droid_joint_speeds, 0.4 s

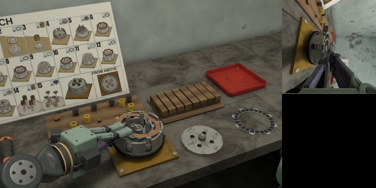R joints -91 47 62 113 57 87 -38, 620 83 90, 27 -93 -24, 7 -23 97, 1. Torso joints 570. Base. Camera 167 286 538, 71 -41 -57, -51 -86 -3

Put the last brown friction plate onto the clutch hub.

[0.00, 0.00, 0.00, 0.00, 0.00, 0.00, 0.00, 0.87, 0.000, 0.000, 0.000, 0.000]
